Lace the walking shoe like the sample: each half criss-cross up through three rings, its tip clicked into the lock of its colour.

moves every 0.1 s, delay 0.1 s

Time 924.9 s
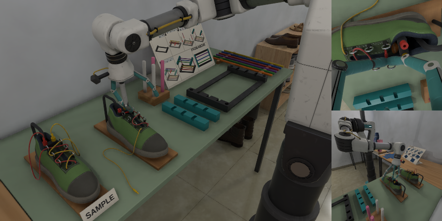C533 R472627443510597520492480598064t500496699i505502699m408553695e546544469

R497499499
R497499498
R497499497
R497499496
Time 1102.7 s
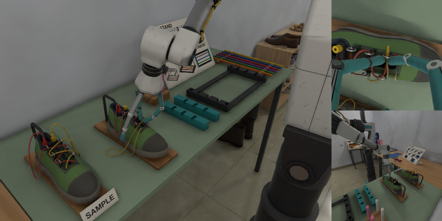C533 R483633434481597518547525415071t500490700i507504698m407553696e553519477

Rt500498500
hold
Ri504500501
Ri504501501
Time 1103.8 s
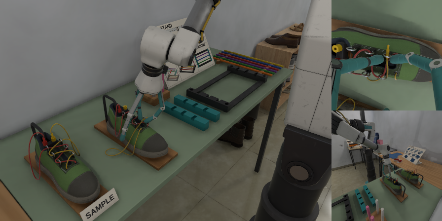C533 R483633434481597518547525415075t500487700i511506698m407553696e553519477

R500494497i500499500
R500493498i498500500
R501491499
R501489500i499501500
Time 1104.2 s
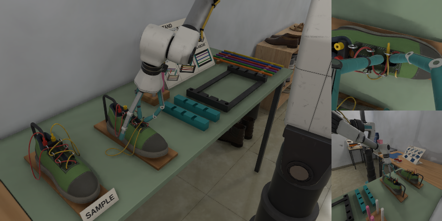C533 R483631433481597518547525415075t500487700i511506699m407553696e552518477

R503490503497501502500
R504492506494502504500
R506495508492502505500
R506496509493502505500i501500501
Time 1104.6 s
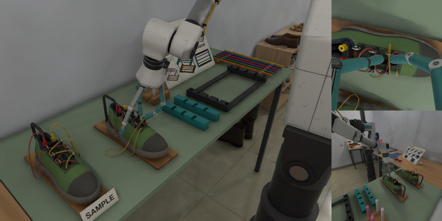C533 R483628435479597514545523414075t500487700i511506699m407553696e556516479

R506499508495501503500
R505501507497501502500
R505502505
R504502504
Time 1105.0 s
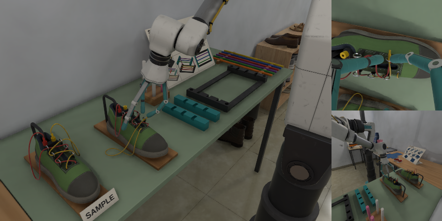C533 R485628437476597509543519412076t500487700i512506700m407553696e565517483

hold
hold
R500500499
hold
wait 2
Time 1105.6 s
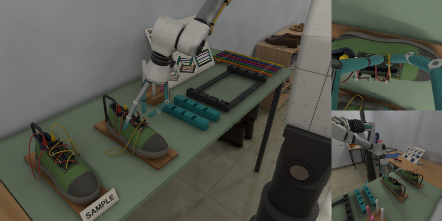C533 R486629439475596509543519412076t500487700i512506700m407553696e566518484

hold
R501501498
R502502498501501500500
R502504498
R502505498501502500500
R501505498
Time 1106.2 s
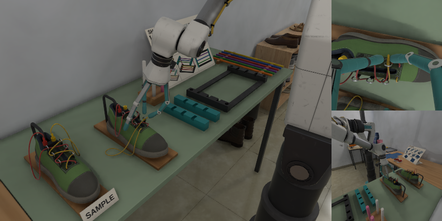C533 R486630438475596510542520411076t500487700i512506700m407553696e566519483

R500505499
R499505499
R499505499
R499504499
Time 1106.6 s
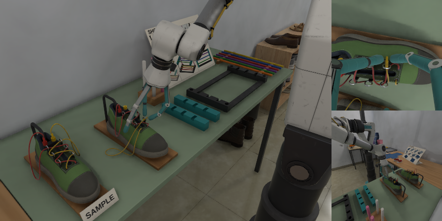C533 R486632438476596510541520411076t500487700i512506700m407553696e566520483

R499502499
hold
hold
R500499499
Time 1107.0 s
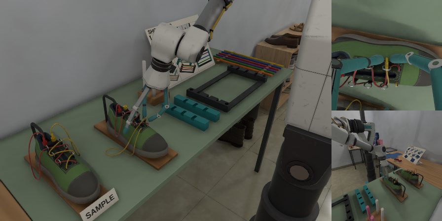C533 R486633439476596510541520411076t500487700i512506700m407553696e565521483

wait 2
Rt500501501i498499501
hold
Rt500502500i498499500
Rt500503499i497498499
Rt500504499i496498499
hold
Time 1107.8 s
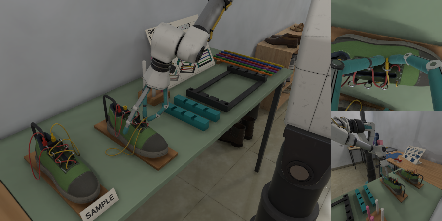C533 R486633439475596510541520411072t500489700i509505700m407553696e565521483

Rt500502500
Rt500502500i497498499
hold
Rt500503500i497497499
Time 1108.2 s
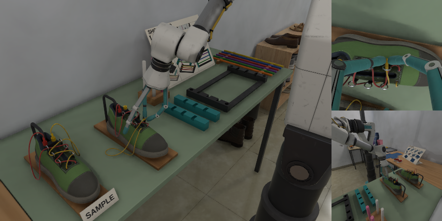C533 R486633439475596510541520411069t500492700i507504700m407553696e565521483

Rt500503499
hold
Ri498496499
hold
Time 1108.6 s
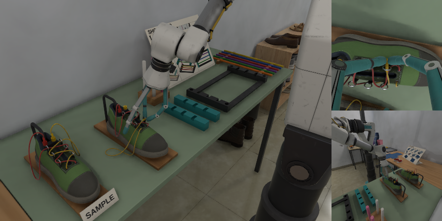C533 R486633439475596510541520411068t500493700i507505700m407553696e565521483

R501499499
R502499500
R503498502
R504498504
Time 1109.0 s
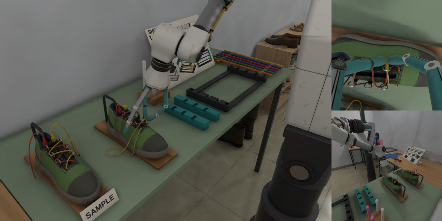C533 R486633439475596510541520411069t500493700i507504700m407553696e565521483

R505497506498501500500e515504505
R505497507495502500500e524508508
R508494511492504501500
R512490515490507501500
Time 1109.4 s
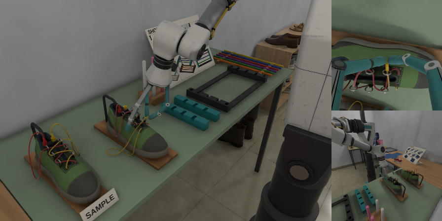C533 R487633441476597508540518410069t500493700i507504700m407553696e569522484

R517485519489510500500
R521482520488513498500
R523484519489515496500
R523489516491516495500
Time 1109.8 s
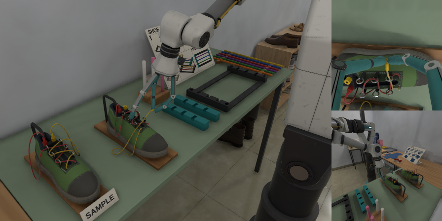C533 R493628447476597498528505404069t500493700i507504700m407553696e582521488

R523494513494517494500
R524499509497517493500
R525502507498517492500
R526503507499518492500
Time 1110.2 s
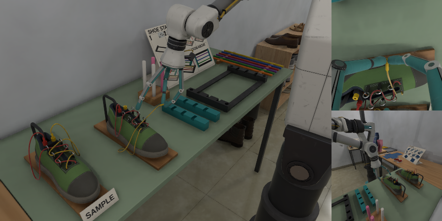C533 R502627452482598495509496400069t500493700i507504700m407553696e591519489

R526506506499518492500
R524510505499518492500
R521516502500518493500
R517523498501518494500e499510500
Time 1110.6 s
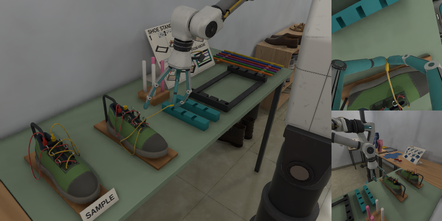C533 R511630454490599496488495401069t500493700i507504700m407553696e595520489

R514529495501518494500
R513533494502517495500
R511535494502515495500
R508538494501511496500
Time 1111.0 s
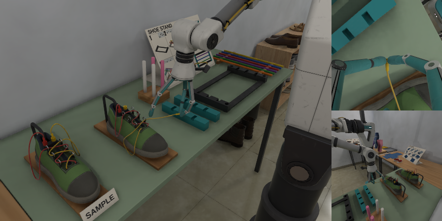C533 R516638453495600498470497405069t500493700i507504700m407553696e592524489

R505536495501507497500
R503530496501505498500e490515497
R502523497
R501517498
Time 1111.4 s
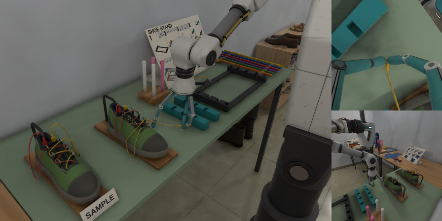C533 R518651452500600500459500409069t500493700i507504700m407553696e588531488

R502514498
R502510499500500500500
R501506499
hold
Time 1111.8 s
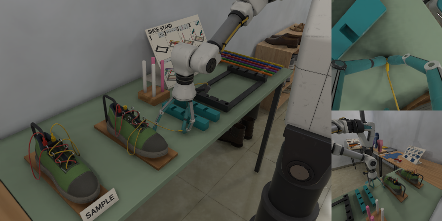C533 R519656452500600500458500409069t500493700i507504700m407553696e586534487

hold
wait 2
Rt500499500i501501500
hold
Rt500499500i502501500
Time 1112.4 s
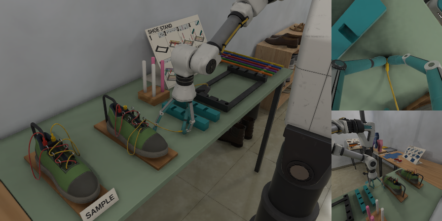C533 R519657452500600500458500409069t500492700i507504700m407553696e586535487

Rt500499500
Ri502501500
Rt500499500
Rt500499500
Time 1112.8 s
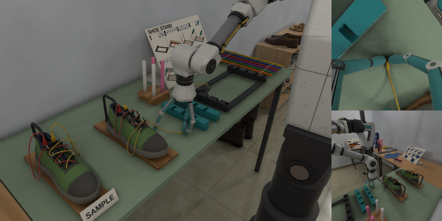C533 R519657452500600500458500409071t500491700i509505700m407553696e586535487

Ri502501500
Rt500499500
Rt500499500
Ri501501500
Rt500499500i501501500
Ri502501500
Rt500499500
Rt500496499i501500499
R498498499500499500500i500500499
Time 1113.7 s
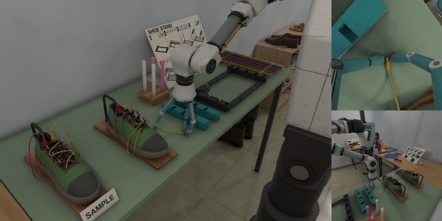C533 R519657452500600500458500409076t500488700i513508700m407553696e586535487

R496498498499498500500
R494498498499497500500
R493499498499496500500
R493499498500496500500
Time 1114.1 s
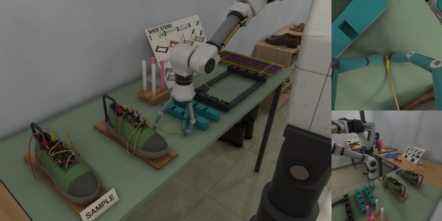C533 R518657452500600499460499408079t500485699i513508699m407553696e586534487

R493498498500496500500
R493498498500497500500
R494498498500497500500
R496499498
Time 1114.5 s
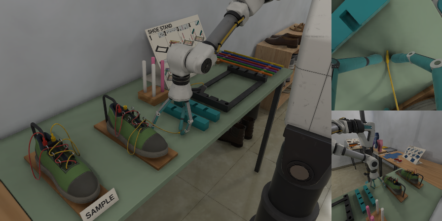C533 R516657451500600499464499407079t500485699i513508699m407553696e583534487

hold
R499500498500499500500
hold
hold
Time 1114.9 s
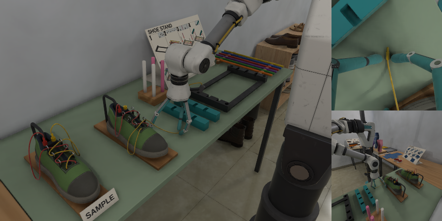C533 R514657451500600499466499406079t500485699i513508699m407553696e582534487

R500500499
hold
R501501499
hold
hold
